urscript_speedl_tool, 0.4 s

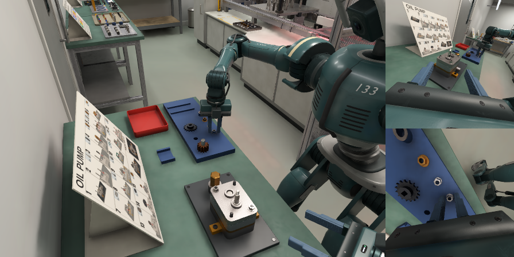R 73 594 841, -2 100 1, 100 2 2, 23. L 222 494 333, -75 13 65, 66 1 75, 75. Base. Camera 631, -1 57 82, 100 2 0

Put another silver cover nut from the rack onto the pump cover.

speedl(in_tool([-0.001, 0.000, 0.005, -0.01, -0.01, 0.00]), a=5) # right
rq_move(241) # right
speedl(in_tool([0.000, 0.000, 0.000, 0.00, 0.00, 0.00]), a=5) # left
rq_move(81) # left
set_base([0.000, 0.000, 0.000])
